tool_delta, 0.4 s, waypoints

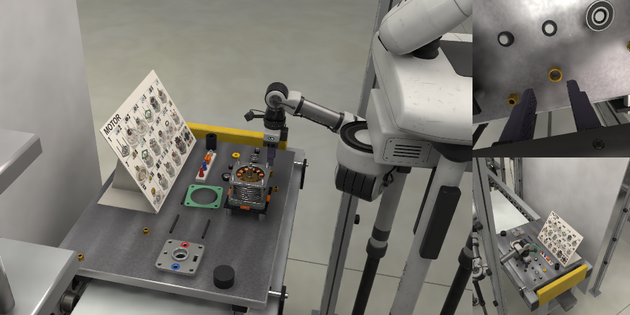R 144 891 1339, 0 100 -1, 20 1 98, 37. Base. Camera 965, 2 56 83, 100 -3 0

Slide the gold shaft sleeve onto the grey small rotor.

R499506556499500500500 B500500500
